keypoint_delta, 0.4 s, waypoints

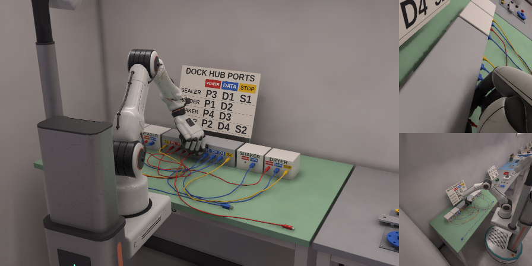R -46 799 1876, -13 98 11, 79 17 -59, 0, tips 23 52 154, 26 82 157, 9 64 89, -14 61 79, -31 59 72. Base. Camera 831, 0 35 94, 100 1 0

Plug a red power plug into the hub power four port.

R500501500494499503504501495t501495500i499506499m500497511r500498509l500499506 B500500500
